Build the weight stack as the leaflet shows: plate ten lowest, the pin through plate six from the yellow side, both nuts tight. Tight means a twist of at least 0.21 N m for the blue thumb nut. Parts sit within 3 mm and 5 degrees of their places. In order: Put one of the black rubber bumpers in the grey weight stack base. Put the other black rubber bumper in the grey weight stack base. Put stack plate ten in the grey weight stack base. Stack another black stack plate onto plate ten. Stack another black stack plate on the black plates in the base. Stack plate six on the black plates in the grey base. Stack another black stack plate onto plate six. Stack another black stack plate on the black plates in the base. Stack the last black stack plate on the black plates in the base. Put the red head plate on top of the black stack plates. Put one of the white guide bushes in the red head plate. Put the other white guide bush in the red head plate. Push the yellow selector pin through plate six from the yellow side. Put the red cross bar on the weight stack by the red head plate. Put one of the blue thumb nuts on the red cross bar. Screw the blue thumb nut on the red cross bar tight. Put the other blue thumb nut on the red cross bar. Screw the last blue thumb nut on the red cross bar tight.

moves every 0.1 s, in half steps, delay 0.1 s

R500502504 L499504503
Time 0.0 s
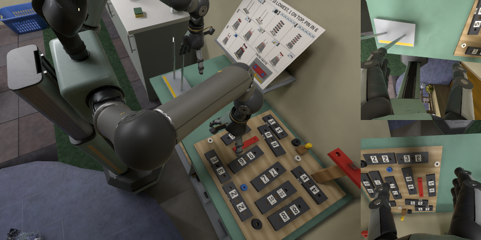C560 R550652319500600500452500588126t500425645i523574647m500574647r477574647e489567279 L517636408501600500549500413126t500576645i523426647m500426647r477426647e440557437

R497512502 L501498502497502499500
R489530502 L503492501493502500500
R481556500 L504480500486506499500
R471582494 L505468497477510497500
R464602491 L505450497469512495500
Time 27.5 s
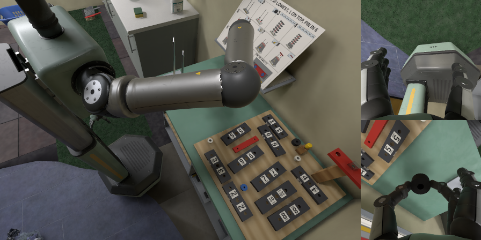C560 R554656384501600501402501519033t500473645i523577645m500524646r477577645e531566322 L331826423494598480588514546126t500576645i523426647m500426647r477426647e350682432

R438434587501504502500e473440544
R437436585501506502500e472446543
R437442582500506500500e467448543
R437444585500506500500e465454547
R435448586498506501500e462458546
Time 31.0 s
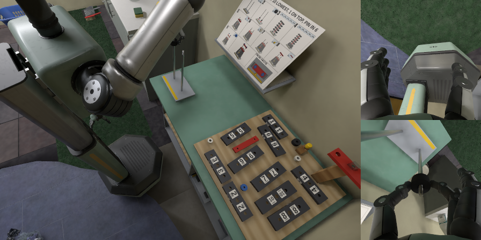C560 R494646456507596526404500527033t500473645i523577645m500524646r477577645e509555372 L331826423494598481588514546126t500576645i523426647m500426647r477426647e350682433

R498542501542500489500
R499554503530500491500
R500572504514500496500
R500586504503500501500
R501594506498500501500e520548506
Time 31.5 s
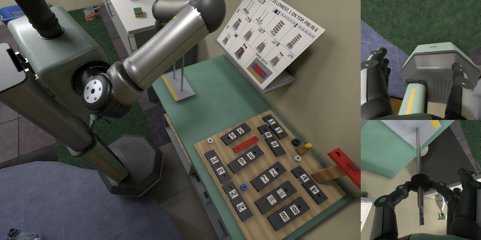C560 R493659456514585551404499527030t500474645i523577645m500522646r477577645e518565370 L331826423494598480588514546126t500576645i523426647m500426647r477426647e350682433

R501598506497500502500e517548509
R501602506e519556508
R500604504e517562509
R500604504
R500602504
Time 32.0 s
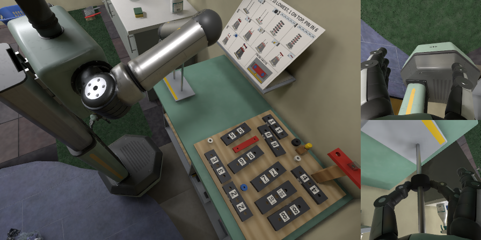C560 R494686456513586549404499527033t500473645i523577645m500524646r477577645e519582377 L331826423494598480588514546126t500576645i523426647m500426647r477426647e350682433

R500598504e519574493
R500590504e521578488
R500574504e517562482
R499552505e514544477
R500530507e517532474
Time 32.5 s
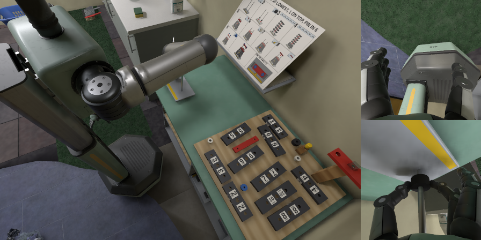C560 R494709456513586549404499527033t500473645i523577645m500523646r477577645e521601379 L331826423494598480588514546126t500576645i523426647m500426647r477426647e350682433

R501516506e517518474
R501510506e513506478
Re512498481
hold
hold
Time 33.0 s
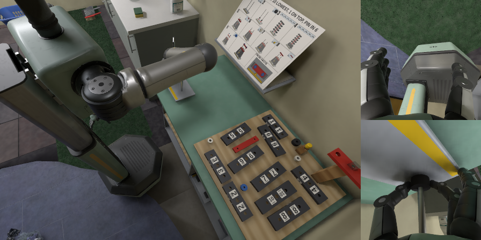C560 R494711456513586549404499527033t500473645i523578644m500523646r477577645e522604377 L331826423494598481588514546126t500576645i523426647m500426647r477426647e350682432

R500506507499502498500t500509498m500488497
Rt500503499m500496499
Rt500499500i500499500m500501500
Ri500499500
Rt500499500i500500501m500501500
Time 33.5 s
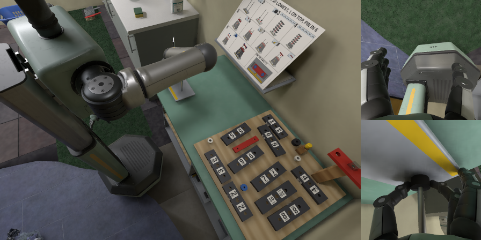C560 R494711456513586549404499528036t500472645i523578644m500525646r477577645e521604378 L331826423494598480588514546126t500576645i523426647m500426647r477426647e350682432

Ri500500501
Rt500497500i500501500m500503500r500502499
Rt500493500i500505497m500508500r500509495
Rt500490500i500513493m500509500r500514493
Rt500494500i500513492r500518490
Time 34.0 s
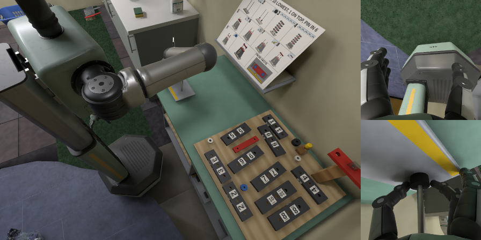C560 R494711457513586549404499528045t500468645i523583642m500530646r477582642e521605378 L331826423494598480588514546126t500576645i523426647m500426647r477426647e350682433

Rt500497500i500516489
Rr500510492
Ri500508494r500506495
hold
hold
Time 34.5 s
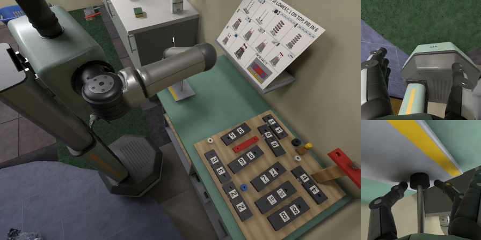C560 R494711457514586549404499528054t500463645i523602630m500535646r477599632e521604378 L331826423494598480588514546126t500576645i523426647m500426647r477426647e350682433

hold
R501502502i500502498r500501499
R499496498r500501499
R499488494
R494474487
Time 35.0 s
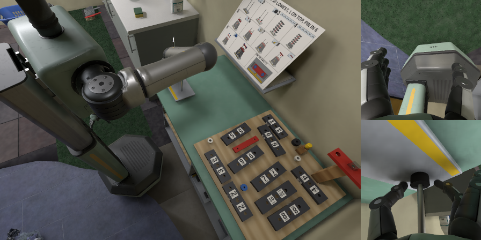C560 R494710456514586549404499528054t500463645i523601631m500535646r477601630e522603377 L331826423494598480588514546126t500576645i523426647m500426647r477426647e350682433

R489462478i500502498
R479458466t500504500i500501499m500495500r500500499
R468464451t500501500i500502498m500499500r500501499
R470472431496498500500r500503497e524464455
R480482416489498502500i500503497r500503498e526464450
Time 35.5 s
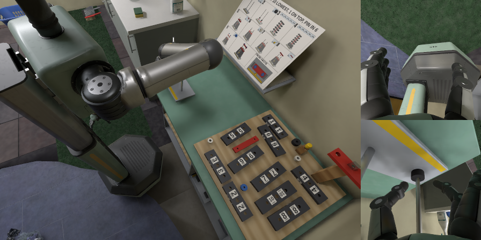C560 R488699443513587548404499527051t500465645i523600631m500533646r477600632e525596372 L331826423494598480588514546126t500576645i523426647m500426647r477426647e350682432

R506494410481500504500r500504496e531466435
R532504413474500507500r500502498e532464425
R553510421470500509500
R567512425467500508500
R574514432467500508500
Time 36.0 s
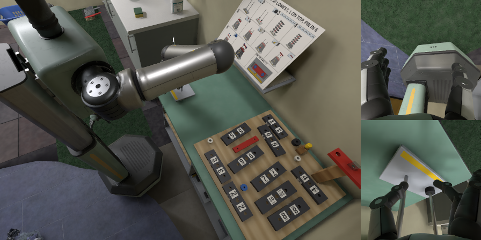C560 R497699419508596528404500527051t500465645i523600631m500533646r477603629e531589358 L331826423494598480588514546126t500576645i523426647m500426647r477426647e350682433

R575514439467500508500
R576512445469500507500e519504435
R572510452474500507500
R552510466480500505500
R533508480488500503500e506504471
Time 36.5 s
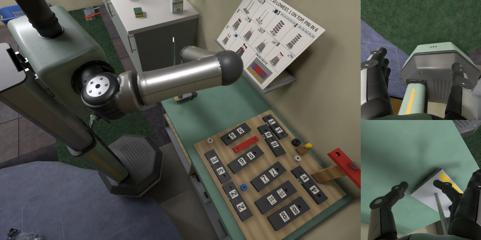C560 R515701404501600504404500527052t500464645i523600631m500533646r477603629e534589348 L331826423494598480588514546126t500576645i523426647m500426647r477426647e350682432

R513504494493500500500e507506473
hold
hold
R502504503
B500499501
B500493503
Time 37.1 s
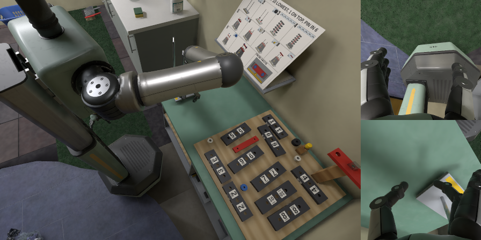C560 R517702403501600501404501527052t500464645i523600631m500533646r477603629e535590348 L331826423494598480588514546126t500576645i523426647m500426647r477426647e350682433

B501483508
B501471514
B501460519
B502450524
L503504501 B503443527
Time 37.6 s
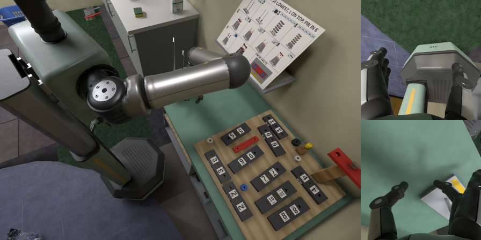C560 R523701398502600501402501522052t500464645i523600631m500533646r477603629e547590343 L338827409496598480586514550126t500576645i523426647m500426647r477426647e358682418

B503438529
L499506505 B502434530
B504433534
B504435531
B503444525
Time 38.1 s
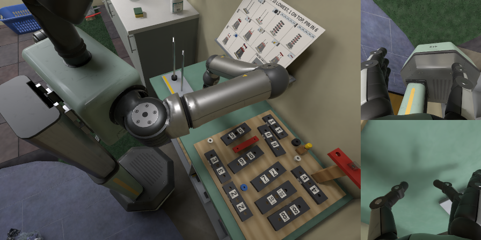C560 R544702388501600502401501511052t500464645i523600631m500533646r477603629e573591336 L357826378498598480579514559126t500576645i523426647m500426647r477426647e375682391

B503452522
B502462519
B501471514
L500500500 B500483508
R495500503 L497502499499500498500
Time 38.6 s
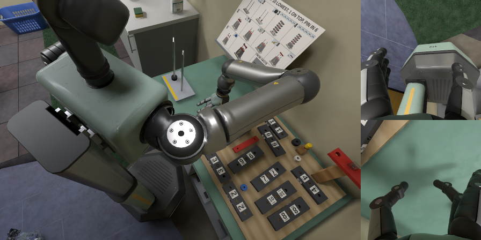C560 R558702384500600501400500504052t500464645i523600631m500533646r477603629e589591333 L372826361499598480575514565126t500576645i523426647m500426647r477426647e386681379

hold
hold
hold
hold
hold
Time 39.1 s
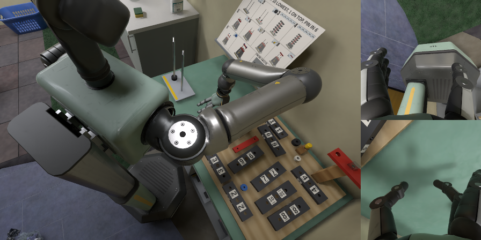C560 R557701384501600501400501504052t500464645i523600631m500533646r477603629e588591333 L372826360500598479575514565126t500576645i523426647m500426647r477426647e385681379

hold
hold
hold
hold
R516498495
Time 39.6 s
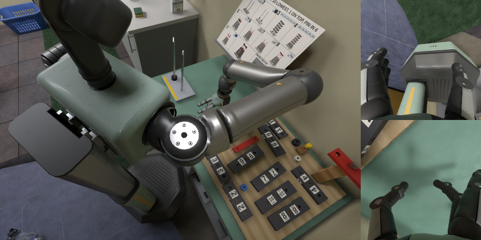C560 R557701384501600501400501504052t500464645i523600631m500533646r477603629e588591333 L372826360500598479575514565126t500576645i523426647m500426647r477426647e386681379

R530490484500502500500
R553482468500506500500
R573476454500508500500e536492397
R587474443500508500500
R591476438500508500500
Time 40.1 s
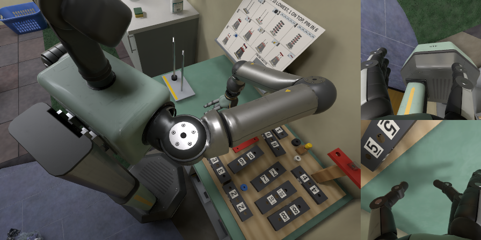C560 R569696375501600502400501508052t500464645i523600631m500533646r477603629e595590316 L372826360500598479575514565126t500576645i523426647m500426647r477426647e386681378

R591480438498508501500
R588484440497508499500
R589488446499508498500
R589490458499508498500e500494418
R596496470496510498500e498492443
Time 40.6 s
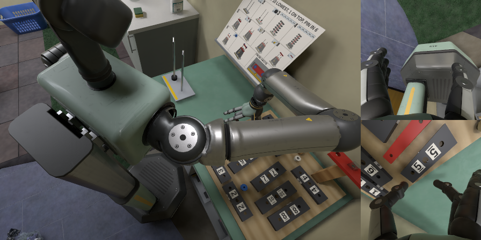C560 R593691359501600502401501515052t500464645i523600631m500533646r477603629e597589295 L372826360499598479575514565126t500576645i523426647m500426647r477426647e386681379

R604500482498510497500e498496457
R609508488497508495500
R613512490497508495500
R617516485497510495500
R615520482499510494500e502518485
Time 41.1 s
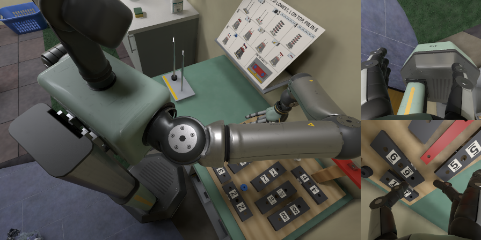C560 R622691354504600500403504523052t500464645i523600631m500533646r477603629e597590297 L372826360499598479575514565126t500576645i523426647m500426647r477426647e385681379

R611524480499510494500
R612526477499510494500
R614528476499510494500
R611530475497510495500
R599526478497508495500e497532523
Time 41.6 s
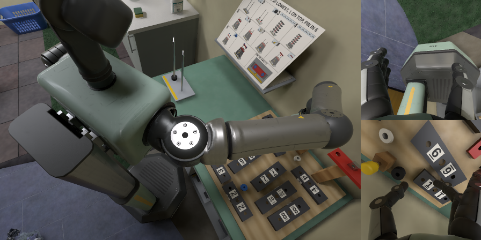C560 R651697347508600498406508532052t500464645i523600631m500533646r477603629e597599310 L372826360499598479575514565126t500576645i523426647m500426647r477426647e386681378

R580522482499506494500e499532510
R550516491e501512490 Le491498496
R530510496
hold
hold
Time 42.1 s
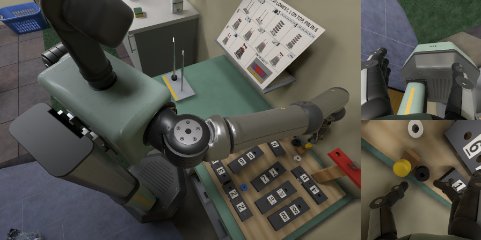C560 R664700343511599498407511534052t500464645i523600631m500533646r477603629e594607319 L372826360499598479575514565126t500576645i523426647m500426647r477426647e386681379

hold
hold
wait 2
R511508503
hold
hold
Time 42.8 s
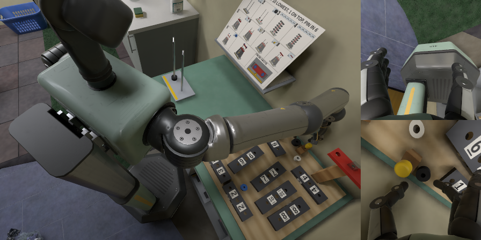C560 R665700343512599498407512535052t500464645i523600631m500533646r477603629e594608319 L372826360499598479575514565126t500576645i523426647m500426647r477426647e386681379

hold
R512514504
R510526505
R509540507
R509552507
R512552504
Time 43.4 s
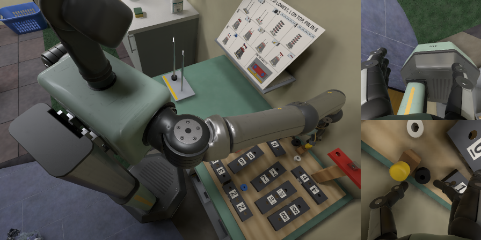C560 R664705344512599498407512535052t500464645i523600631m500533646r477603629e593613321 L372826360499598479575514565126t500576645i523426647m500426647r477426647e386681379

R512544504
R514532503
R514522503t500502500i500502498m500499500
Rt500505500m500495500
R514518503t500509500m500492500
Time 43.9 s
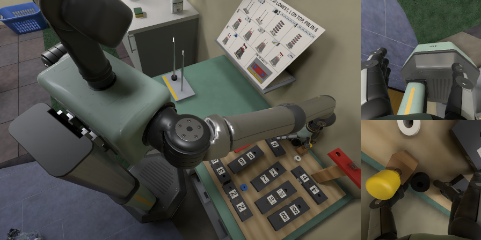C560 R664711344511599498407511535051t500465645i523602630m500533646r477603629e591618324 L372826360499598479575514565126t500576645i523426647m500426647r477426647e386681379

Rt500511500m500489500
Rt500502500m500498500
Rt500505499i500499500m500493499r500497502
Rt500508497i500497503m500488496r500494505
Rt500511497i500493506m500485496r500494505
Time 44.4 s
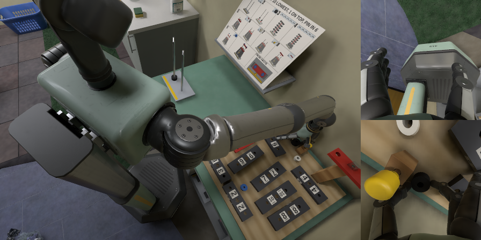C560 R664711344511599498407511534036t500472645i523601631m500525646r477601630e591618324 L372826360499598479575514565126t500576645i523426647m500426647r477426647e386681379

Ri500492507m500486496r500494505
Rt500511497m500484495r500494505
Ri500492506r500494505
Rr500494505
hold
Rt500508498i500496503m500488497r500496503
Rt500503499i500499501m500496499r500499500
